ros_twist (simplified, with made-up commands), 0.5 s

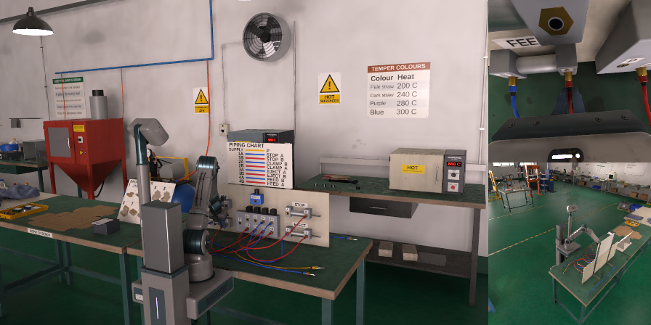R 618 217 882, 48 0 -88, 0 -100 0, 9. Base. Camera -1318 -1060 1625, 86 49 -16, 50 -87 -3

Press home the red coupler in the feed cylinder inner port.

twist: {linear: {x: -0.030, y: 0.001, z: 0.001}, angular: {x: 0.00, y: 0.00, z: 0.00}}
gripper: {position: 0.009}
cmd_vel: {linear: {x: 0.002, y: 0.000}, angular: {z: -0.007}}
